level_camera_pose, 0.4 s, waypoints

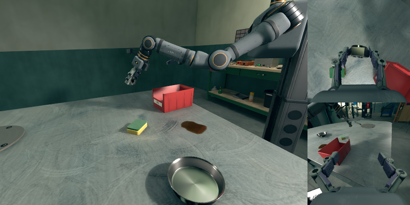R 155 107 1243, -66 21 -72, -73 6 69, 106. L -132 155 797, -51 82 24, 46 2 89, 58. Camera 367, -1 35 94, 100 4 0
R539527561434521428427506569106 L467539449449582524546502589058

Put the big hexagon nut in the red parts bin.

L506547467471596496512508599038
